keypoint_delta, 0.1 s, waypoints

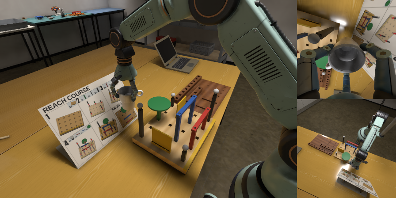R -99 407 611, -1 100 0, -64 0 77, 73, tips 0 -43 146, 39 23 146, -39 22 146. Base. Camera 1373, -1 58 81, 100 1 0

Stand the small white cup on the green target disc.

R570490526494500515506500488t500515496i480488495m519487495 B500500500
